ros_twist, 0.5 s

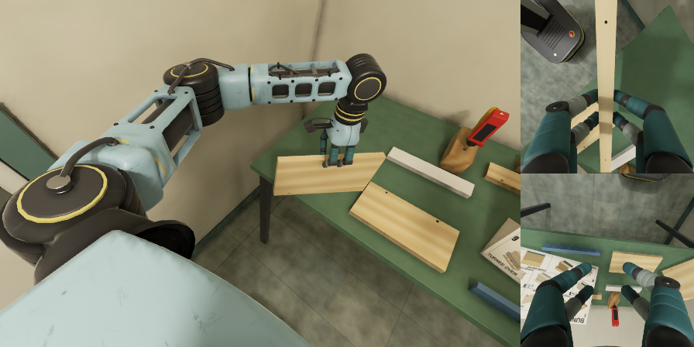R 408 -261 317, 34 5 -94, -15 99 0, 41, tips 19 -28 131, 19 28 131, -19 28 131, -19 -28 131. L 528 174 215, -2 1 -100, 70 72 -1, 10, tips 18 12 129, 19 -15 130, -19 -15 131, -19 12 131. Base. Head 42 52. Camera 111 49 667, 46 41 -79, 66 -75 0

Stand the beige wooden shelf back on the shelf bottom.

right_twist: {linear: {x: 0.000, y: 0.000, z: 0.000}, angular: {x: 0.00, y: 0.00, z: 0.00}}
right_gripper: {position: 0.041}
right_thumb: {thumb_x: 0.000, thumb_y: 0.000, thumb_z: 0.000}
right_index: {index_x: 0.000, index_y: 0.000, index_z: 0.000}
right_middle: {middle_x: 0.000, middle_y: 0.000, middle_z: 0.000}
right_ring: {ring_x: 0.000, ring_y: 0.000, ring_z: 0.000}
left_twist: {linear: {x: -0.057, y: -0.064, z: -0.016}, angular: {x: -0.02, y: 0.00, z: -0.74}}
left_gripper: {position: 0.000}
left_thumb: {thumb_x: 0.000, thumb_y: 0.000, thumb_z: 0.000}
left_index: {index_x: 0.000, index_y: 0.000, index_z: 0.000}
left_middle: {middle_x: 0.000, middle_y: 0.000, middle_z: 0.000}
left_ring: {ring_x: 0.000, ring_y: 0.000, ring_z: 0.000}
cmd_vel: {linear: {x: 0.000, y: 0.000}, angular: {z: 0.000}}
head: {pan: 0.00, tilt: 0.00}
